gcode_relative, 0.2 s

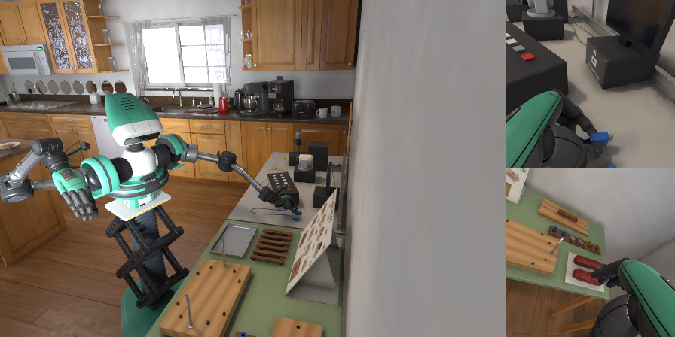R 408 -435 420, 0 0 -100, 100 0 0, 96, tips 15 -12 123, 21 106 124, 4 106 125, -13 107 122, -28 104 102. L 649 492 35, 61 20 -77, 30 -95 0, 0, tips 15 -36 124, 16 -57 125, 6 -44 64, -10 -41 57, -22 -41 52. Base. Camera 1371 -801 899, -57 73 -38, 80 60 -3

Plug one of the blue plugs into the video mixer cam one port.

T2 G91 G1 X0.4 Y0.1 Z14.2
T2 M100 (middle) 0.1 -1.1 -0.5
T2 M100 (ring) -0.9 -0.8 -0.7
T2 M100 (little) -0.3 -1.0 -0.7
